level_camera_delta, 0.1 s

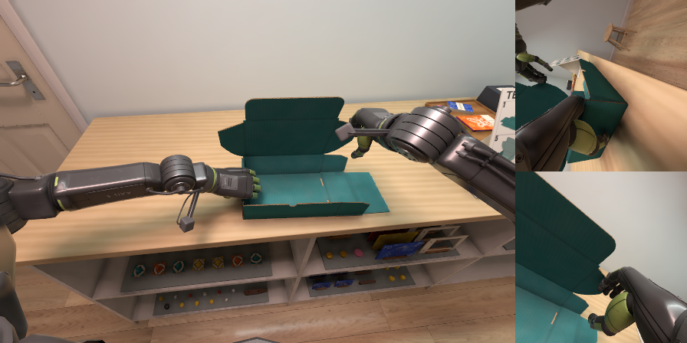R 233 347 431, 2 94 34, 5 -34 94, 44, tips 15 17 124, 21 76 126, 4 76 125, -13 77 122, -28 79 109. L -39 506 402, 11 84 53, -99 7 10, 15, tips 13 -36 123, 20 -68 125, 4 -64 124, -13 -66 122, -28 -68 109. Base. Head 12 46. Camera 1383, 0 72 69, 100 0 0

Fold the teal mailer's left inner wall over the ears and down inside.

R500500500500500500501t500500500m500501500r501500500l500499500 L499503501500500500496t500497499i501500500m500503500r500501500l500500500 B500500500 E500500
